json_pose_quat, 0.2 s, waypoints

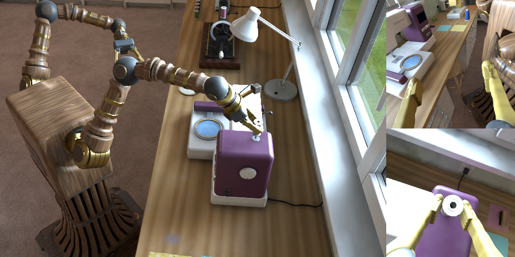R 471 -597 1144, 51 -42 -75, -64 -77 -1, 27. L 406 69 1058, -32 -86 -39, -95 31 8, 100. Camera -212 -1086 1954, 45 54 -71, 76 -65 0
{"right": {"position": [0.471, -0.597, 1.144], "rotation": [0.117, 0.880, -0.317, 0.333], "gripper": 0.027}, "left": {"position": [0.406, 0.069, 1.058], "rotation": [0.466, 0.508, -0.661, 0.294], "gripper": 0.100}}

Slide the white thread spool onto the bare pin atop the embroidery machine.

{"right": {"position": [0.471, -0.598, 1.138], "gripper": 0.010}, "left": {"rotation": [0.466, 0.509, -0.661, 0.295]}}
